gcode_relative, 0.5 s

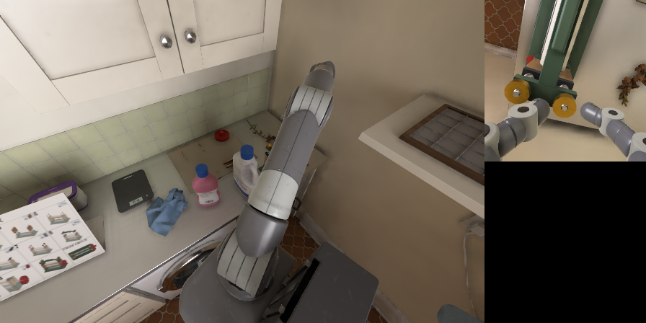R 263 -695 231, 2 0 -100, 100 -4 2, 33, tips 0 -29 176, 30 124 157, 0 27 178, -30 118 163. Base. Head -49 49. Camera -9 97 862, 43 -49 -76, -75 -66 0

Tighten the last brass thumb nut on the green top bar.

G91 G1 X-0.1 Y-0.3 Z-5.4 A0.0 B-1.4 C33.6 S33.2
M100 (ring) 0.0 -1.1 0.9
